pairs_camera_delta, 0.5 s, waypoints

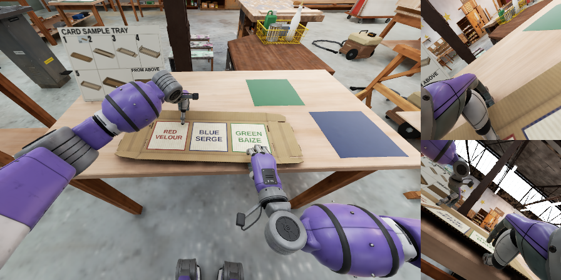R 134 63 469, 0 -13 99, -1 -99 -13, 24, tips 15 26 123, 21 65 125, 3 66 126, -12 66 122. L -109 -128 633, 1 59 81, -2 81 -59, 51, tips 9 21 119, 20 -45 118, 6 -46 117, -12 -48 116. Base. Camera 1274, 0 -62 -78

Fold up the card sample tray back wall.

R: position x=+0 y=+2 z=+1 rotation rx=-0.2 ry=+0.0 rz=+0.0 grip=+7 thumb thumb_x=+0 thumb_y=-7 thumb_z=+3 index index_x=+0 index_y=+0 index_z=+0 ring ring_x=+0 ring_y=+1 ring_z=+0 | L: position x=-1 y=+0 z=+1 rotation rx=+6.1 ry=+0.3 rz=+0.5 grip=-16 thumb thumb_x=-5 thumb_y=-8 thumb_z=+2 index index_x=-1 index_y=+11 index_z=-7 middle middle_x=-1 middle_y=+5 middle_z=-5 ring ring_x=+1 ring_y=+7 ring_z=-5 | base forward=+0 left=+0 turn_left=+0.0
